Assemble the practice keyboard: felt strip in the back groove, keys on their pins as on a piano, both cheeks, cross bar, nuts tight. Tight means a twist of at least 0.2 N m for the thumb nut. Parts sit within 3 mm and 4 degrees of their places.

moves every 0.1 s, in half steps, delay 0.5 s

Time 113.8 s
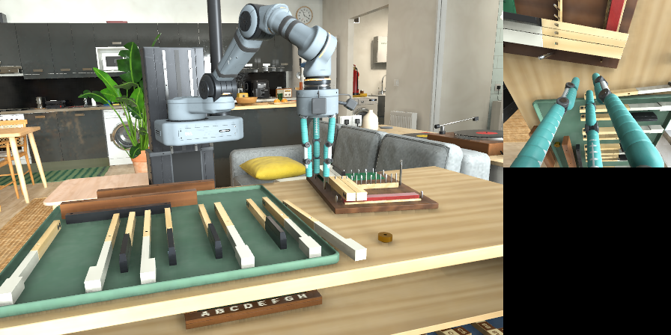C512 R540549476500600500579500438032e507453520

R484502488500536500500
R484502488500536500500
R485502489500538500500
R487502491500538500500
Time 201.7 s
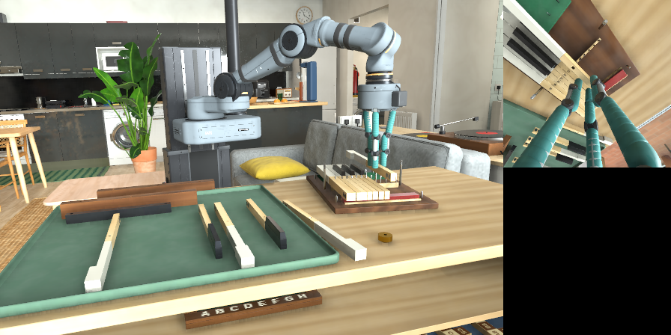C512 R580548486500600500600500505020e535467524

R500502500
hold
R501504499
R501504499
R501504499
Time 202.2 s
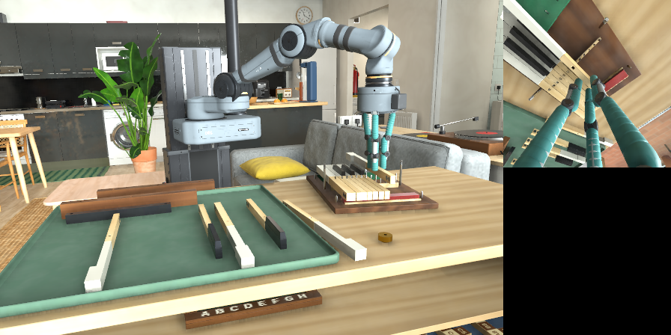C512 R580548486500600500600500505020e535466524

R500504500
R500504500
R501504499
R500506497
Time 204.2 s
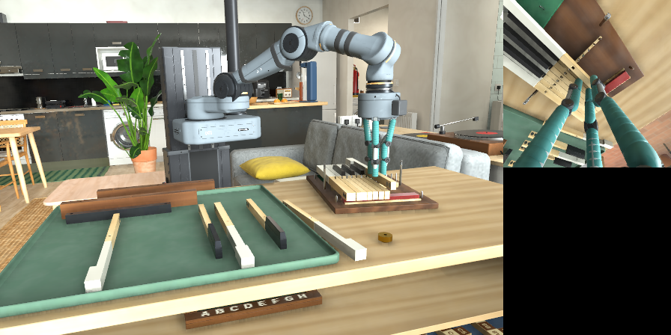C512 R580552486500600499600501506020e536468524

R500506500
R500508500
hold
R500502500
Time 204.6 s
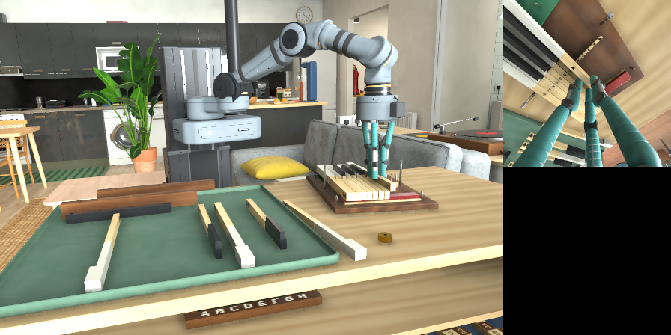C512 R580554486500600495600500505020e536465526

R500502500
hold
hold
hold
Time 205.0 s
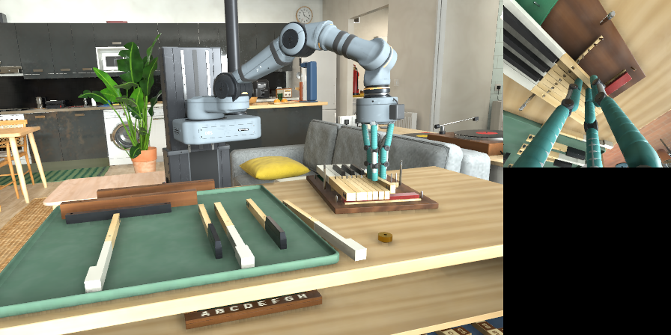C512 R580555486501600495600500505020e536465525

hold
R500500500500502500514
R500500500500502500511
hold
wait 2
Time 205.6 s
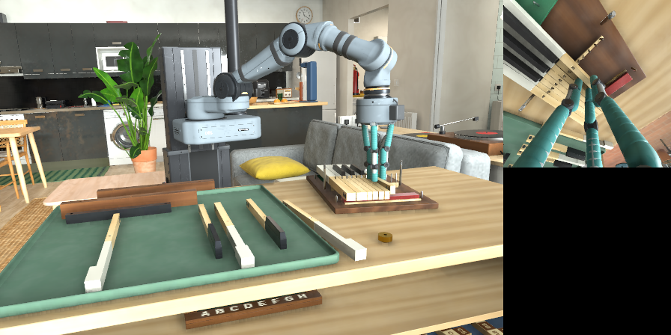C512 R580556486500600495600500505020e536465525

hold
hold
hold
R500496500
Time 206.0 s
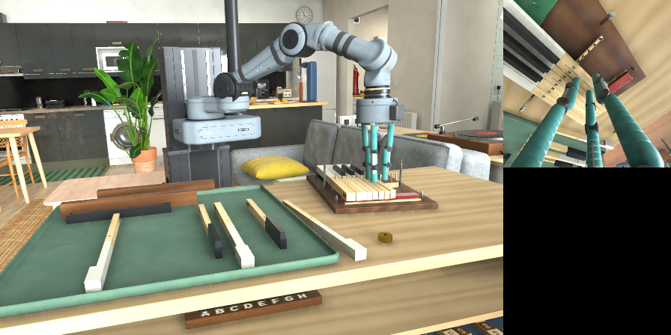C512 R580556486500600495600500505031e536465525

R499490499
R496484499
R487480496501504501500
R457484485501514501500
R427488473503526500500
R411488469503530500500
R411488472503530500500
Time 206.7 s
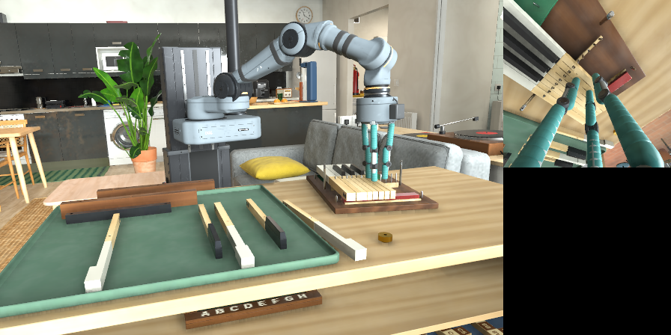C512 R580554486501600495600500505031e535464525

R411490475503532500500
R410490474504532501500
R414490475504532501500
R421494476503532500500
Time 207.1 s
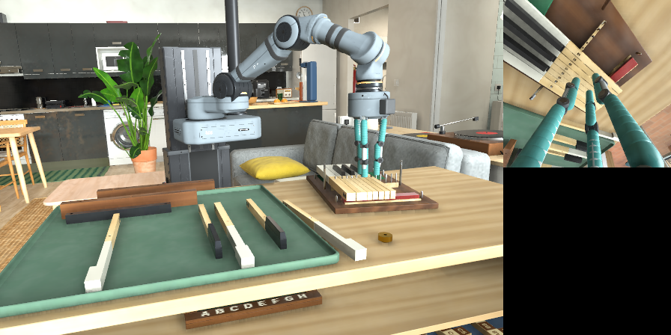C512 R571551483500600496600500494031e530459524

R437498480503534500500
R445502479501536501500
R447504478500536503500
R444504475499536501500
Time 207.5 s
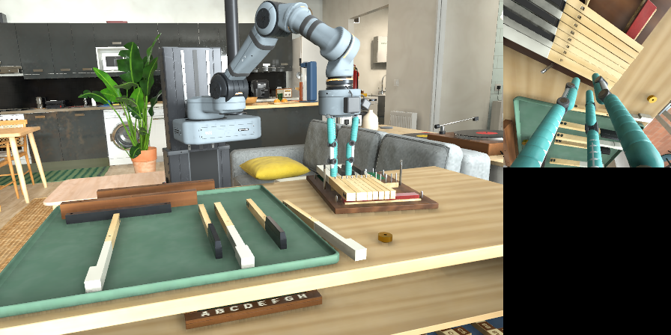C512 R551549477500600498596500471031e517451520

R441502475500536500500
R443500479500536500500
R443502479500538500500
R443504479500538500500
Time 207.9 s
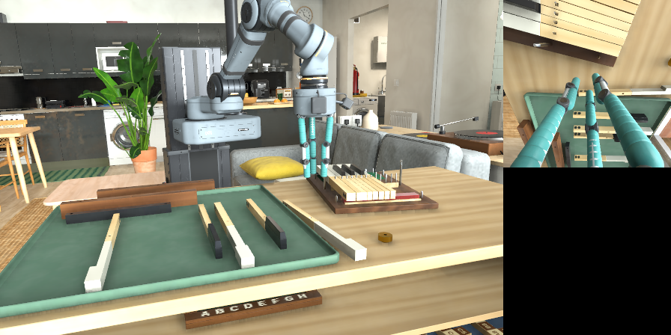C512 R536548473500600500585500447031e508448517

R440504480501536501500
R441502481501536501500
R444500481500538500500
R447500481499536501500
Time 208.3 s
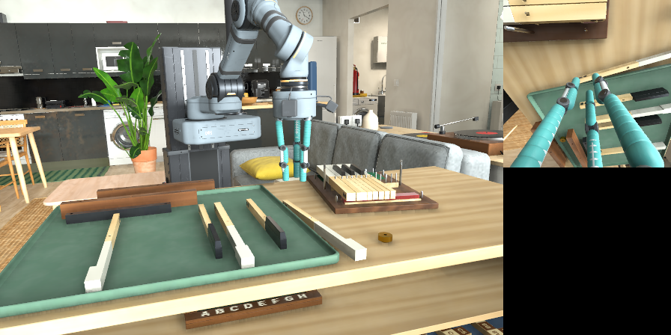C512 R524549468500600500567500426031e502447515

R444500481499536501500
R441500481500536500500
R441500478500536500500
R443502477500538500500
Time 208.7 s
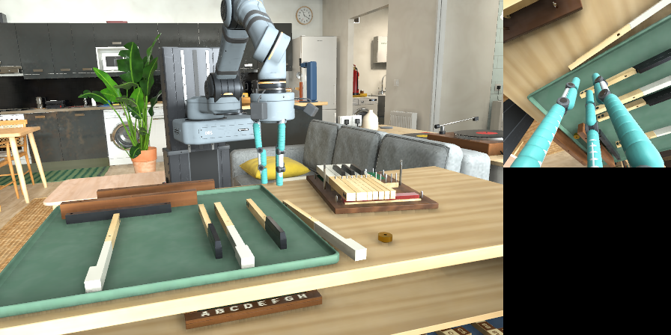C512 R509549463500600501540501408031e493446511

R445504479500538500500
R446504482499536501500
R446504482499536501500
R448506482500536500500
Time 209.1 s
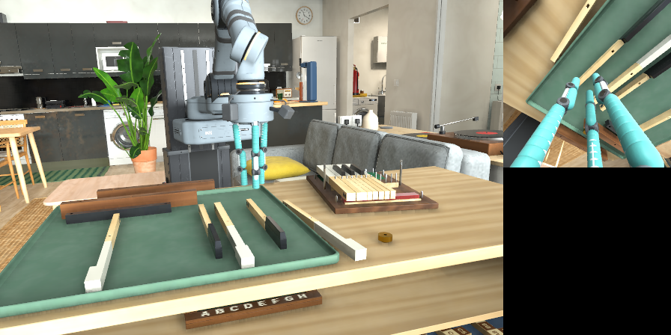C512 R497549459500600500513500401031e486447509

R447506478500536500500
R445504476500536500500
R444502478500536500500
R444500481500536500500
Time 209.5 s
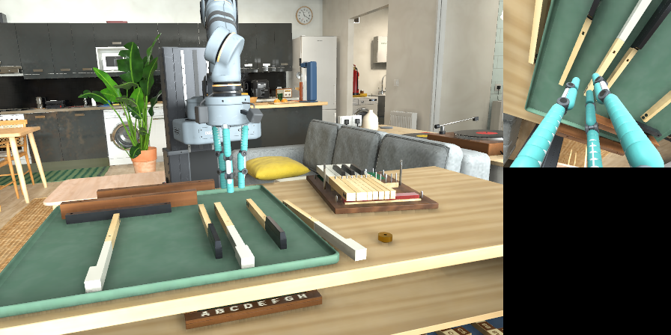C512 R484550455500600500484500401031e479448506

R444500481499538501500
R444502481499538501500
R443504477500536500500
R440506474500536500500
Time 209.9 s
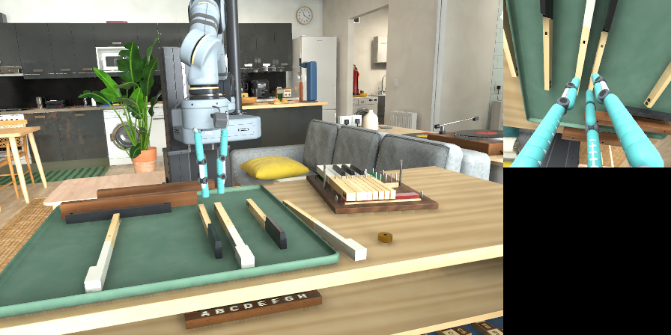C512 R474551451500600501460501408031e474450503

R432506470500536500500
R428506469500536500500
R424508467499536501500
R424508467499536501500
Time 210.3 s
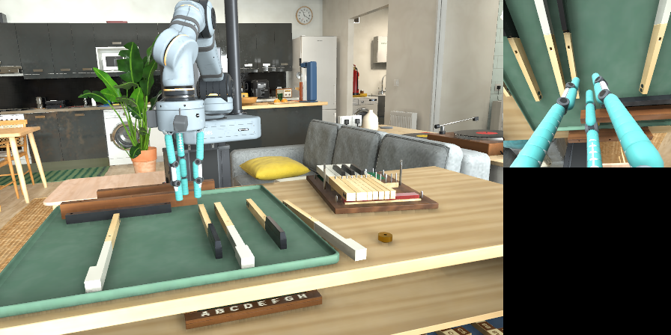C512 R460551446500600500433500426031e464455499

R428508466500538500500
R432508464500536500500
R449512472497526500500
R470514483497514500500
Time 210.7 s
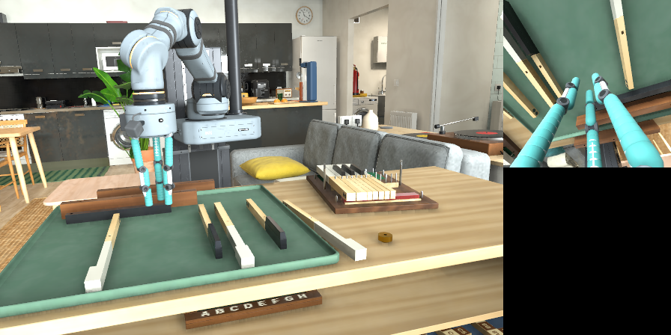C512 R447552441500600501417501444031e456460495

R491512492
R498510496
hold
hold
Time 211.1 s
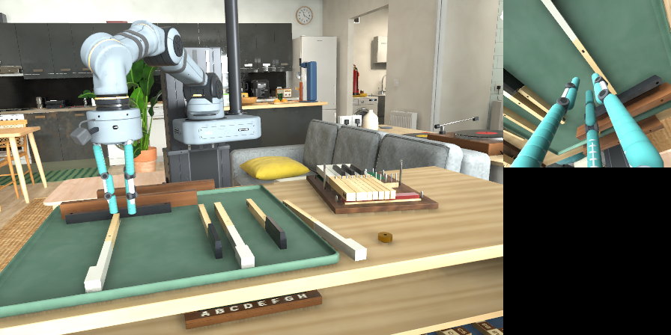C512 R429554433500600501404501472031e443474489

hold
R500504500
R500510497
R500514497
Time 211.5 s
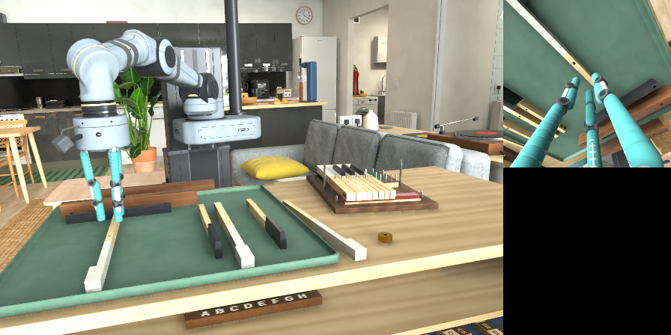C512 R427557432500600501403500475031e441476488

R500514497
R501516499
R501516499
R500514500
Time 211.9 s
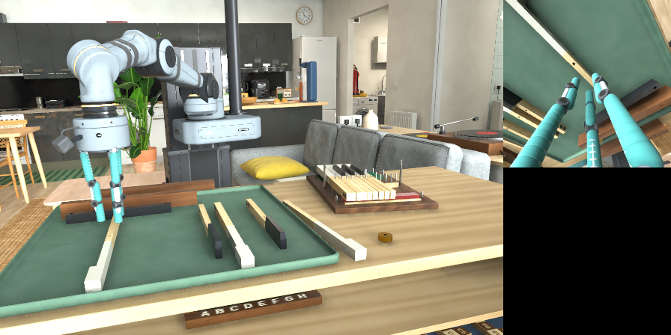C512 R427558432500600500403500475031e441477488

R500510500
R500508500
R500506500
hold
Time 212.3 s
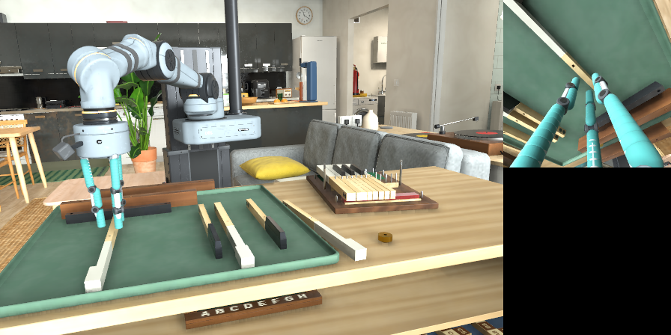C512 R427561431500600500403500475031e441479487

hold
hold
R499500499500500500482
hold
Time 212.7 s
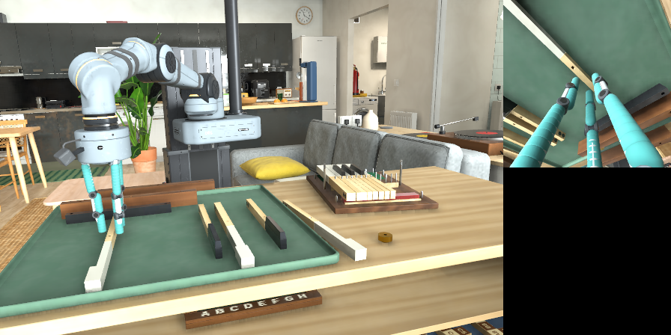C512 R427563431500600500403500475031e442480487

hold
hold
hold
hold
hold
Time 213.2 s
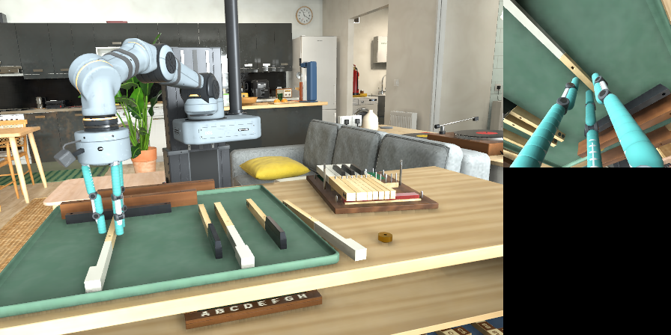C512 R427563431500600500403500475030e441480487

R501500501500500500490
hold
R500500500
hold
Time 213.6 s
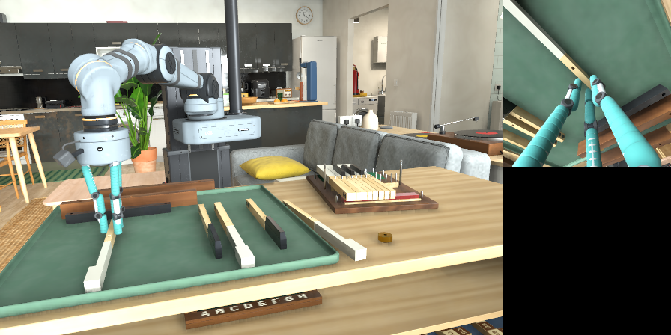C512 R427563431500600500403500475020e441480487

hold
hold
hold
hold
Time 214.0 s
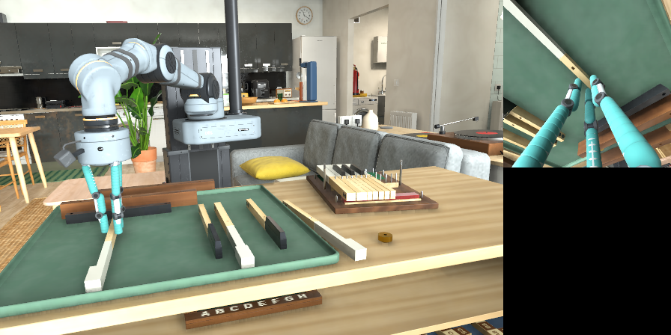C512 R427563431500600500403500475020e442480487

R500494500
R500486500
R500478500
R501472501
R506466508500498500500
R512462517500496500500
R516462518500494500500
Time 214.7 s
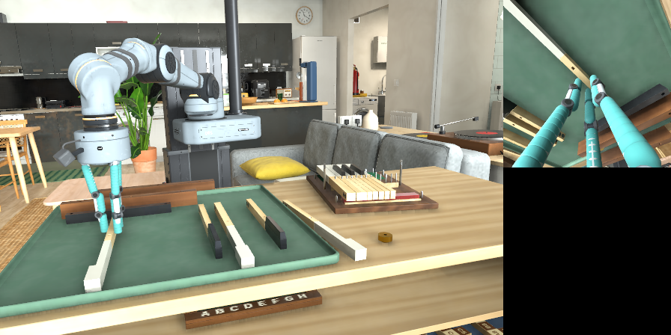C512 R427562431500600500403500475020e441479487

R516468518500494500500
R509478514501496501500
R505484510
hold
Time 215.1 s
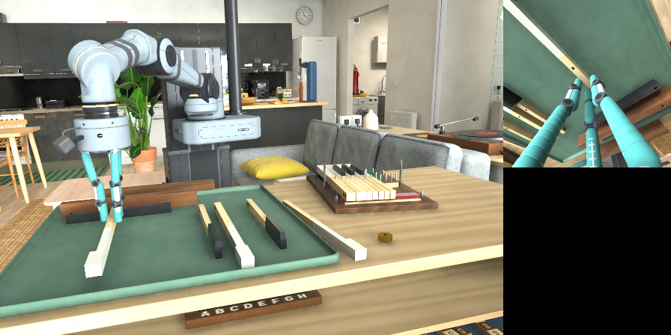C512 R428556432500600500403500474020e442476488

R501498501
hold
hold
B501501500
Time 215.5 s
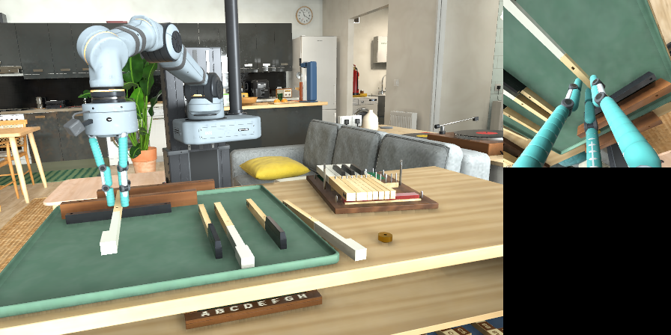C512 R431550436500600500404500471020e446467492

B502508500
B503520500
B505527500
R507496501499498501500 B504522500
B501510502
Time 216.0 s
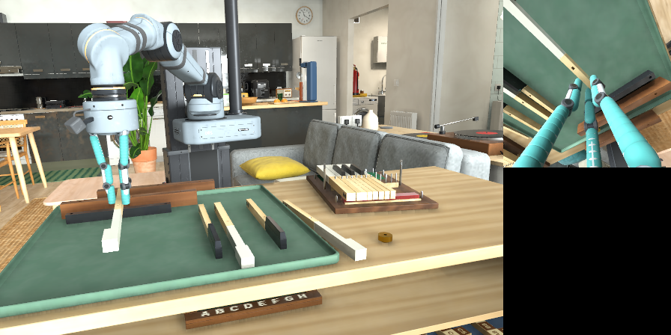C512 R431549436500600500404500471020e446467492

B500501513
B500498530
B500498546
B500499558
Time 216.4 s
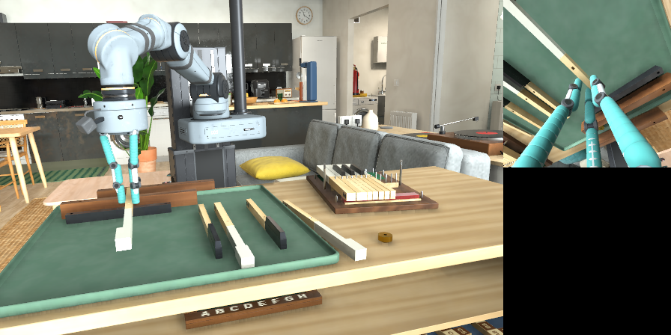C512 R440549438500600500404500471020e455466494

B500500565
B500501565
B500501560
B500500550
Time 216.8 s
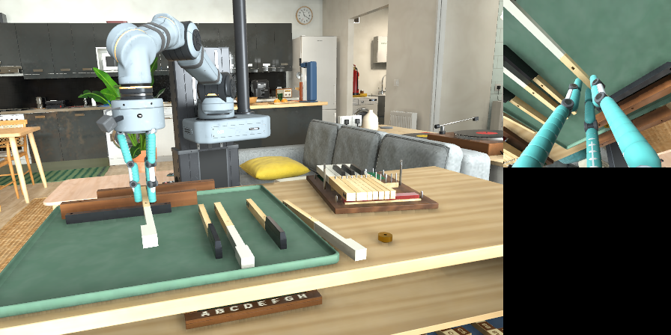C512 R450549437501600500406501465020e464466494

B500500535
B500500518
hold
hold
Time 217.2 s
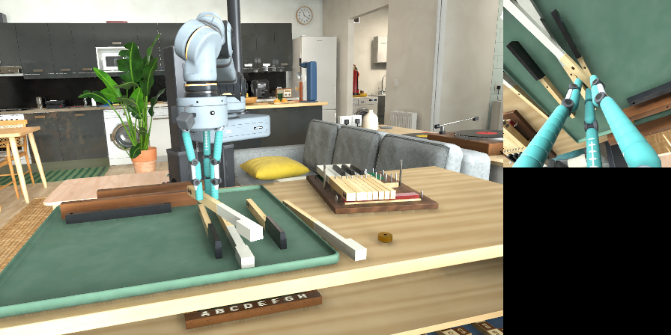C512 R484549438499600500415500447020e487466497

hold
hold
hold
R509496508500492500500
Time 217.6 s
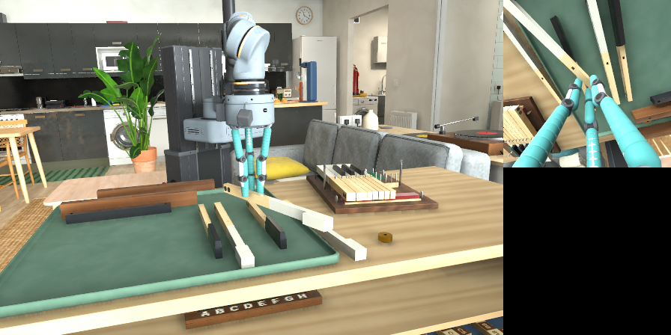C512 R500549441499600500420499440020e495466499

R518492516500482500500
R524490525500472500500
R527490530500466500500
R527490533500464500500
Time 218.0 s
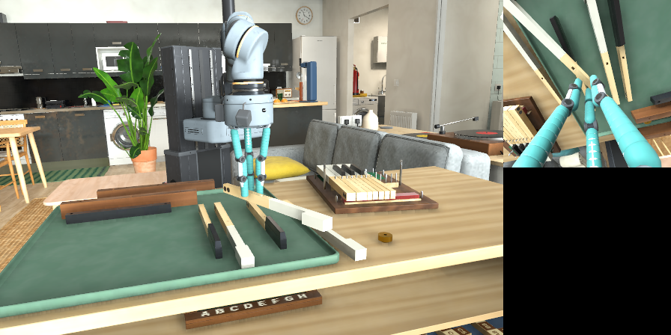C512 R499549441500600500420500440020e494466499

R527490533500464500500
R527488533500464500500
R527486533501464501500
R524486530501464501500
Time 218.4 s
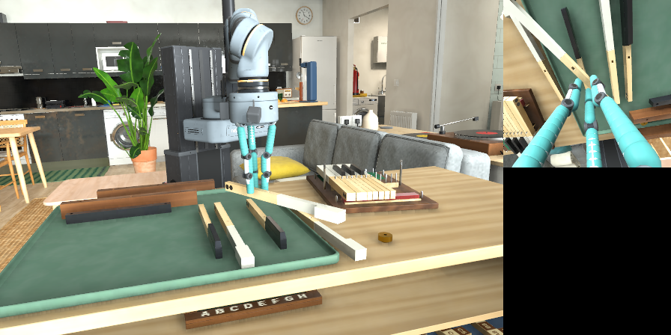C512 R503548445500600500431500428020e498461503

R524488525501464499500
R522490518501464499500
R519494515500464500500
R520496516501464501500
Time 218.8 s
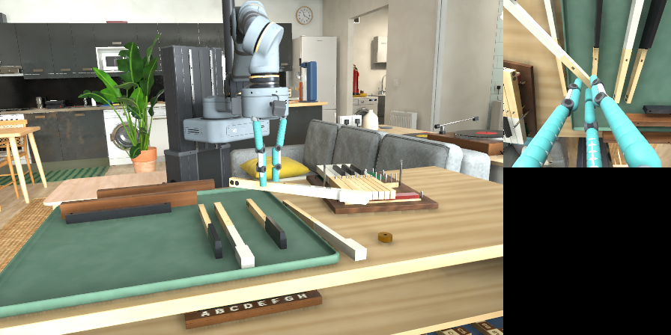C512 R509546452500600499454499411020e502454509

R522496515500464500500
R519496512501464499500
R517496514501464499500
R516496515500464500500
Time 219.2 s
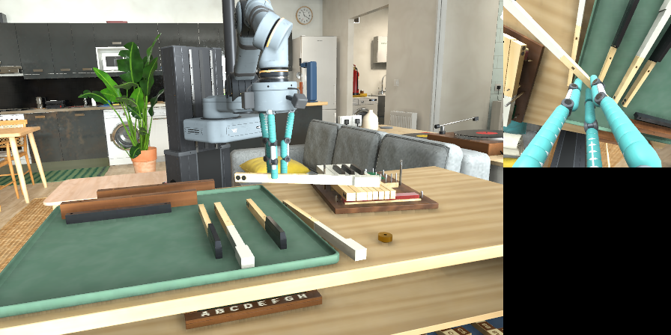C512 R514543456500600500476500403020e504451512

R518496516500464500500
R519496515500464500500
R517496514500464500500
R517496514501464499500
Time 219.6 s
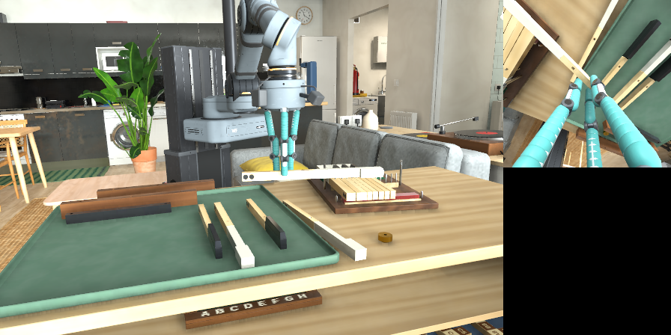C512 R518542460500600500504500400020e506450514

R517494514501464499500
R515494514500464500500
R515494514500464500500
R519494515500464500500
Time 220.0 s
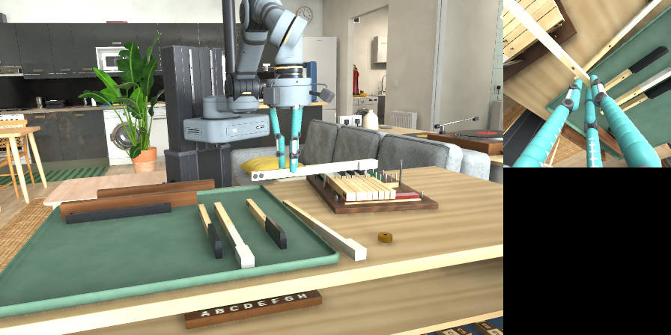C512 R523542463500600500535500406020e508447517

R520494513500464500500
R520494513501464499500
R517494514501464499500
R519496515500464500500
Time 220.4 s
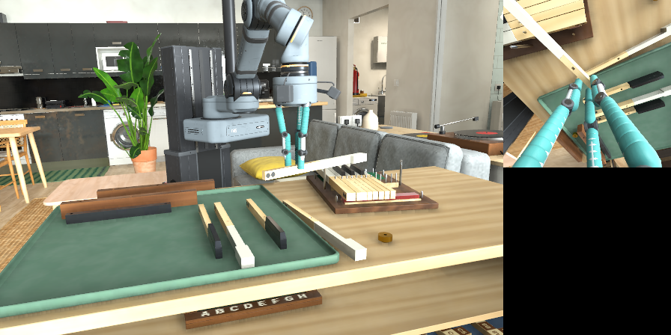C512 R526541466500600500557500418020e509446518

R530496517500464500500
R556496522500470500500
R580498528500472500500
R589500531500474500500
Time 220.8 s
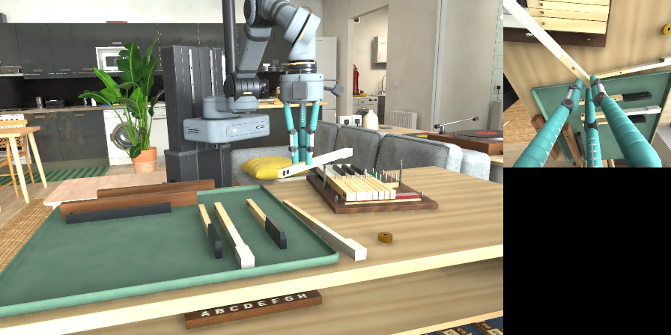C512 R531539469500600500580500440020e511444521

R587502529500474500500
R586500528500474500500
R586498528500474500500
R586498528499474499500
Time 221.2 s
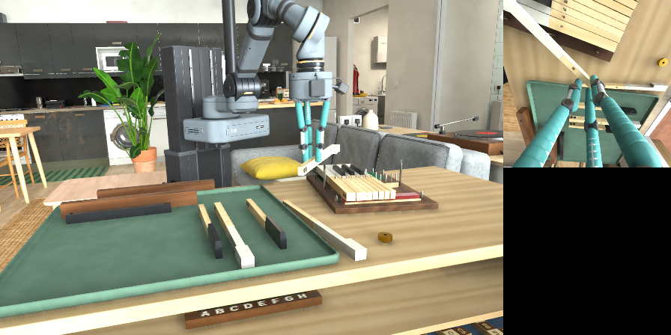C512 R540538473500600500592500462020e517445523

R584500527499474499500
R584500527501474499500
R579504524501476499500
R554512515499486499500
